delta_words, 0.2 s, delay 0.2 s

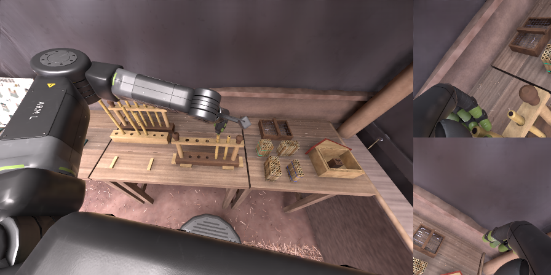R 460 41 269, 0 100 1, 17 -1 98, 96, tips 15 -12 123, 21 106 124, 4 106 125, -13 107 122, -28 104 102. L 50 412 352, -2 100 1, -44 0 -90, 4, tips 15 -40 124, 22 -58 123, 4 -60 122, -13 -71 122, -28 -73 109. Base. Head 10 52. Camera 672, 0 79 61, 100 0 0

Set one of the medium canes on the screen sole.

R right 0 L down 8 tipaway 0 close 4t499485494i499507497m500507497r500500500l500500500 B500500500
